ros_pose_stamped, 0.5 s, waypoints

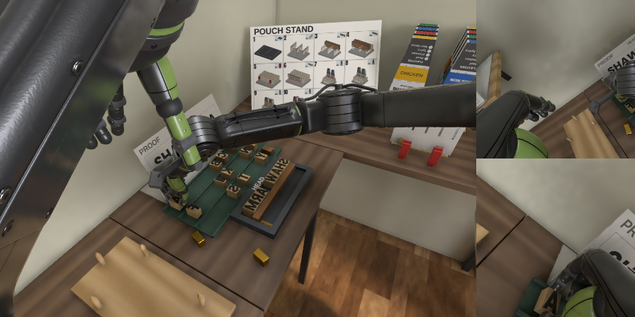R 624 -24 33, -4 0 -100, 100 0 -4, 13, tips 15 27 124, 15 67 125, 7 44 71, -10 40 63, -21 40 57. L 448 117 352, 0 0 -100, -100 0 0, 96, tips 15 12 123, 21 -106 124, 4 -106 125, -13 -107 122, -28 -104 102. Base. Camera 240 256 514, 44 -63 -64, -85 -52 -7
right_pose: {position: {x: 0.6241, y: -0.0236, z: 0.0333}, orientation: {x: -0.706, y: -0.708, z: 0.013, w: 0.013}}
right_gripper: {position: 0.0132}
right_thumb: {thumb_x: 0.0150, thumb_y: 0.0269, thumb_z: 0.1242}
right_index: {index_x: 0.0152, index_y: 0.0666, index_z: 0.1252}
right_middle: {middle_x: 0.0068, middle_y: 0.0436, middle_z: 0.0710}
right_ring: {ring_x: -0.0097, ring_y: 0.0399, ring_z: 0.0632}
right_little: {little_x: -0.0213, little_y: 0.0396, little_z: 0.0573}
left_pose: {position: {x: 0.4482, y: 0.1169, z: 0.3519}, orientation: {x: 0.707, y: -0.707, z: -0.001, w: 0.001}}
left_gripper: {position: 0.0960}
left_thumb: {thumb_x: 0.0150, thumb_y: 0.0120, thumb_z: 0.1231}
left_index: {index_x: 0.0211, index_y: -0.1057, index_z: 0.1242}
left_middle: {middle_x: 0.0040, middle_y: -0.1062, middle_z: 0.1253}
left_ring: {ring_x: -0.0126, ring_y: -0.1069, ring_z: 0.1215}
left_little: {little_x: -0.0282, little_y: -0.1044, little_z: 0.1022}
base: {forward: 0.0000, left: 0.0000, turn_left: 0.000}

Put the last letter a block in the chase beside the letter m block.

right_pose: {position: {x: 0.5980, y: -0.0292, z: 0.0688}, orientation: {x: -0.706, y: -0.708, z: 0.013, w: 0.013}}
right_gripper: {position: 0.0000}
right_thumb: {thumb_x: 0.0160, thumb_y: 0.0433, thumb_z: 0.1194}
right_index: {index_x: 0.0178, index_y: 0.0497, index_z: 0.1201}
right_middle: {middle_x: 0.0068, middle_y: 0.0437, middle_z: 0.0661}
right_ring: {ring_x: -0.0097, ring_y: 0.0398, ring_z: 0.0593}
right_little: {little_x: -0.0209, little_y: 0.0396, little_z: 0.0545}
left_pose: {position: {x: 0.4482, y: 0.1172, z: 0.3520}, orientation: {x: 0.707, y: -0.707, z: -0.001, w: 0.001}}
base: {forward: 0.0000, left: -0.0001, turn_left: 0.000}
